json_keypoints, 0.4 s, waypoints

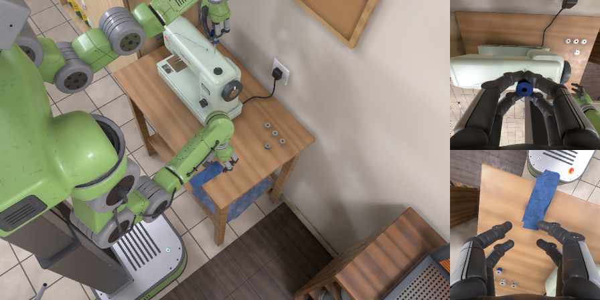R 448 -117 616, 2 -3 -100, -33 94 -4, 41, tips 18 -28 146, 18 28 147, -18 28 147, -18 -28 146. L 632 160 904, 0 0 -100, 1 -100 0, 0, tips 19 5 147, 18 -8 147, -18 -7 147, -18 6 146. Camera 84 -542 1831, 30 33 -89, 79 -62 3
{"right": {"points": [445.5, -113.1, 735.8, 457.8, -145.8, 617.1, 437.9, -88.4, 614.8], "thumb": [18.4, -28.4, 146.5], "index": [18.4, 28.4, 146.9], "middle": [-18.4, 28.3, 146.8], "ring": [-18.4, -28.1, 146.3]}, "left": {"points": [632.2, 160.1, 1024.1, 632.1, 150.0, 904.1, 631.9, 170.0, 904.1], "thumb": [18.9, 4.8, 146.8], "index": [18.4, -7.6, 147.2], "middle": [-18.4, -6.8, 146.6], "ring": [-18.4, 5.8, 146.4]}}

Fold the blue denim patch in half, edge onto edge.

{"right": {"points": [397.5, -90.3, 742.4, 436.0, -133.9, 632.5, 396.0, -84.2, 618.2], "thumb": [18.4, -30.3, 146.5], "index": [18.4, 30.2, 146.8], "middle": [-18.4, 30.1, 146.8], "ring": [-18.4, -29.9, 146.2]}, "left": {"points": [631.4, 160.3, 1024.5, 631.3, 150.2, 904.5, 631.2, 170.2, 904.5], "thumb": [18.6, 0.1, 145.2], "index": [18.4, -0.2, 144.3], "middle": [-18.4, -0.5, 144.0], "ring": [-18.4, 0.1, 144.2]}}
